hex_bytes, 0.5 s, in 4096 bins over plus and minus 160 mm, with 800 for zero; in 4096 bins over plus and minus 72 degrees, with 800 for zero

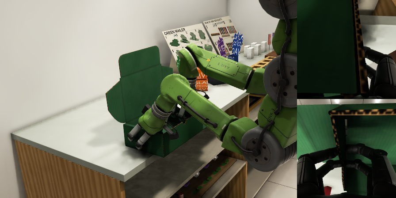R 95 470 1163, -14 97 19, -61 6 -79, 0, tips 16 -10 128, 18 4 129, -18 2 127, -18 -13 129. L -59 469 986, -47 81 36, -61 0 -79, 6, tips 18 12 125, 18 -10 124, -18 -11 124, -18 12 125. Base. Camera 1297, -2 31 95, 100 7 0

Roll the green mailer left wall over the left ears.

800800800800800800FFF7FB7F4804800800800800800800800800800800800800800800800FFF8097A17E880086F7BB8008607C38007977C7800800800
